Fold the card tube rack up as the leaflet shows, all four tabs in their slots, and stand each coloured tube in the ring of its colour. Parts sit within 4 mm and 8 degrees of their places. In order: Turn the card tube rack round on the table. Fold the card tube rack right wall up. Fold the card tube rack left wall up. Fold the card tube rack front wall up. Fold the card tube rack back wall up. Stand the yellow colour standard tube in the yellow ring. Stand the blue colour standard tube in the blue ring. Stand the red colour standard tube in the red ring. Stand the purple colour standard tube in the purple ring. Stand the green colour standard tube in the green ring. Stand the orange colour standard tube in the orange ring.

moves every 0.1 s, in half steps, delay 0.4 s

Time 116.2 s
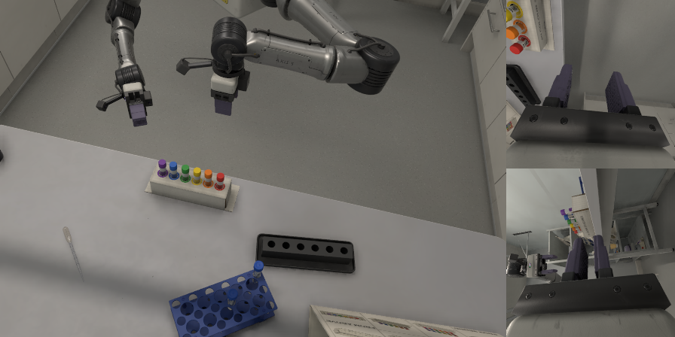C553 R437730459530501405500600501013e404729583 L498682436500600500522500597050e578651442

hold
hold
hold
hold
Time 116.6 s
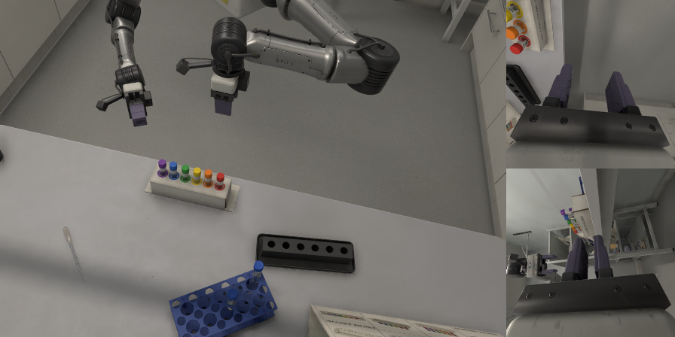C553 R437730459530501405500600501013e404729583 L498682436500600500522500597050e578651442

done
